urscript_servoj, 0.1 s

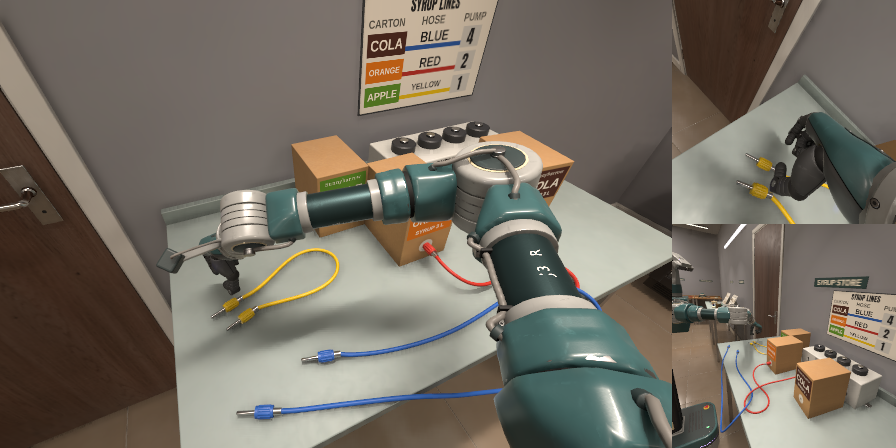R joints 92 36 -100 106 -122 57 -115, 565 0 940, -3 8 -100, 95 31 0, 17, tips 17 24 106, 17 69 107, 7 44 75, -10 40 66, -22 39 59. Torso joints 678. Base. Head -24 40. Camera 131 -38 1409, 69 -31 -65, -41 -91 0
servoj([1.6091, 0.6318, -1.7508, 1.8558, -2.1267, 0.9968, -1.9993])
rq_move(209)
set_thumb([0.017, 0.024, 0.106])
set_index([0.017, 0.069, 0.107])
set_middle([0.007, 0.044, 0.075])
set_ring([-0.010, 0.040, 0.066])
set_little([-0.022, 0.039, 0.059])
set_torso([0.678])
set_base([0.000, 0.000, 0.0000])
set_head([-0.4264, 0.7059])

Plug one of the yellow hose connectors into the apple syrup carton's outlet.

servoj([1.5584, 0.6268, -1.7688, 1.8460, -2.1954, 0.9686, -1.9715])
set_thumb([0.016, 0.025, 0.106])
set_little([-0.021, 0.039, 0.058])
set_head([-0.4236, 0.7068])
